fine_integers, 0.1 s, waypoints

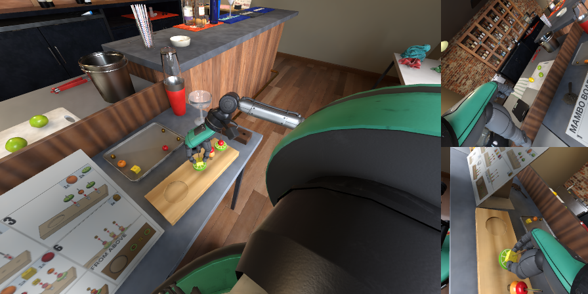R 364 -238 76, -7 2 -100, 51 86 -2, 8, tips 15 31 125, 15 64 126, 7 45 65, -10 42 58, -21 41 52. L 320 422 454, 35 10 -93, -91 28 -31, 96, tips 15 12 123, 21 -106 124, 4 -106 125, -13 -107 122, -28 -104 102. Base. Head -43 46. Camera 79 -55 508, 48 -47 -74, -68 -73 3
36375,-23821,7576,-8180,-29529,19,802,1511,3146,12484,1529,6429,12572,687,4468,6485,-1029,4178,5780,-2144,4079,5233,32019,42231,45381,-16955,22164,-1860,9600,1506,1200,12308,2108,-10568,12423,398,-10622,12529,-1253,-10689,12154,-2813,-10440,10220,0,0,0,-7463,7977

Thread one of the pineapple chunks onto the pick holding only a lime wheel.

36400,-23823,7360,-8187,-29550,14,0,1579,3839,12327,1624,5710,12405,685,4473,6481,-963,4137,5794,-2095,4083,5226,32070,42216,45381,-16942,22170,-1796,9600,1506,1198,12309,2109,-10566,12423,397,-10620,12530,-1254,-10689,12155,-2814,-10439,10221,23,54,-6,-7455,7976
